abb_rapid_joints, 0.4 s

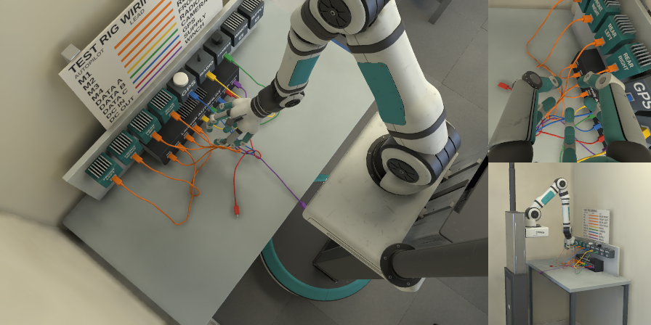R joints 3 38 138 -58 -43 126, 481 128 1060, 43 56 -70, 45 -81 -37, 52, tips 0 -34 147, 32 -10 147, 20 28 147, -20 28 147, -32 -10 147. Torso joints 918. Base. Camera 192 420 2126, 16 -24 -96, -79 -61 2
MoveAbsJ [2.6,38.0,138.5,-58.2,-43.3,126.0], vmax, fine, tool0;
g_MoveTo 52.3;
Set_thumb [0.0,-33.9,146.8];
Set_index [32.4,-10.1,146.9];
Set_middle [19.7,27.7,146.8];
Set_ring [-20.4,27.9,147.2];
Set_little [-32.1,-10.4,146.7];
Set_torso [918.1];
Set_base [0.0,0.0,0.0];

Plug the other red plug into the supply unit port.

MoveAbsJ [-4.0,47.1,127.9,-83.7,-43.7,135.0], vmax, fine, tool0;
g_MoveTo 52.4;
Set_index [32.5,-10.1,146.9];
Set_middle [19.7,27.8,146.8];
Set_ring [-20.5,28.0,147.1];
Set_little [-32.2,-10.8,146.6];
Set_base [0.3,0.0,0.0];
